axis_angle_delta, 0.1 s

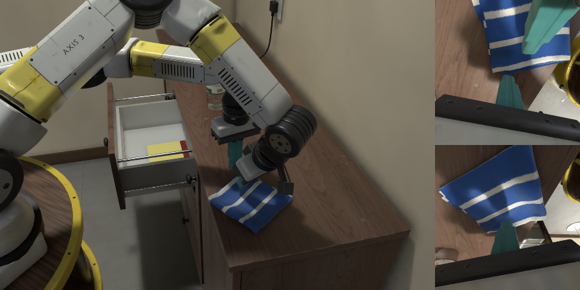R 525 -393 268, 22 46 -86, -92 39 -3, 0. L 582 -338 257, 0 1 -100, -84 54 0, 0. Camera -87 -698 884, 68 42 -60, 52 -85 0

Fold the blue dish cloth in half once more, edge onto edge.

right position: -0.3 1.6 -1.0; rotation: 0.73 -0.08 -0.68 4.4
left position: 0.1 0.0 -0.8; rotation: -0.74 0.25 0.63 0.8; gripper: 0.0
